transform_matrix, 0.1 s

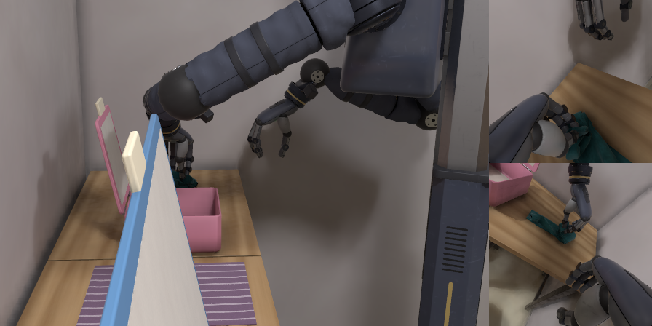R 349 -179 84, 0 -1 -100, 94 35 -1, 38, tips 15 20 124, 21 73 125, 4 73 125, -12 74 121, -28 76 109. L 523 -35 45, 0 0 -100, -14 99 0, 0, tips 16 -43 122, 22 -57 126, 4 -54 124, -12 -50 122, -27 -52 109. Base. Camera -138 1306 510, 34 -90 -28, -94 -35 1
right matrix: -0.353 0.936 -0.002 0.349 0.936 0.353 -0.008 -0.179 -0.006 -0.005 -1.000 0.084; gripper: 0.038; thumb: 0.015 0.020 0.124; index: 0.021 0.073 0.125; middle: 0.004 0.073 0.125; ring: -0.012 0.074 0.121; little: -0.028 0.076 0.109
left matrix: -0.991 -0.136 0.003 0.523 -0.136 0.991 0.004 -0.035 -0.003 0.003 -1.000 0.045; gripper: 0.000; thumb: 0.016 -0.043 0.122; index: 0.022 -0.057 0.126; middle: 0.004 -0.054 0.124; ring: -0.012 -0.050 0.122; little: -0.027 -0.052 0.109
base: 0.000 0.000 0.000

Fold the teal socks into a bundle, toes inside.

right middle: 0.004 0.074 0.125
left matrix: -0.989 -0.145 0.003 0.523 -0.145 0.989 0.004 -0.034 -0.003 0.003 -1.000 0.040; thumb: 0.018 -0.062 0.113; index: 0.020 -0.042 0.119; middle: 0.004 -0.049 0.122
